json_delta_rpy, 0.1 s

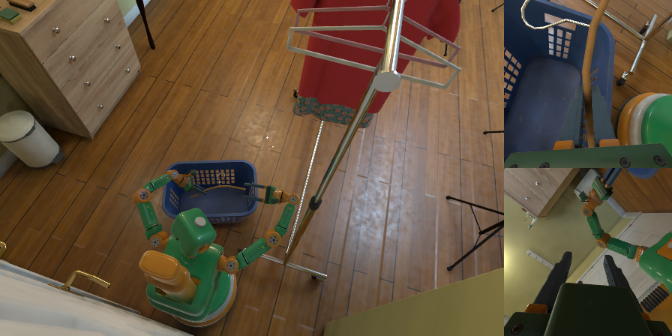R 393 -139 671, -6 99 -14, -80 -13 -58, 48. L 436 118 397, 14 -66 -74, -79 -52 32, 10. Camera -226 -329 1995, 49 13 -86, 31 -95 3

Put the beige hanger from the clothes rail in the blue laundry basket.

{"right": {"position": {"x": 0.1, "y": 0.0, "z": -8.4}}, "left": {"position": {"x": -0.3, "y": 0.3, "z": -8.5}, "grip": 0.00}}
